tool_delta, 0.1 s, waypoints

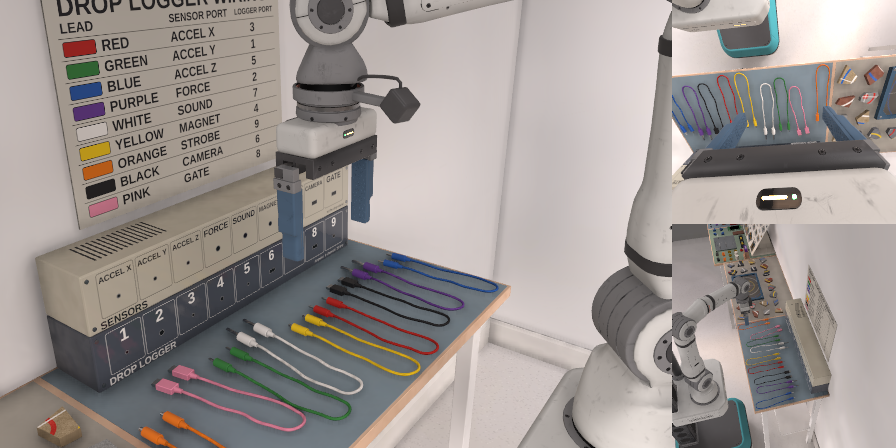R -7 268 625, 0 100 0, -58 0 -81, 110. Camera 1340, 0 39 92, 100 0 0

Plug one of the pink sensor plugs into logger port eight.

R500500512
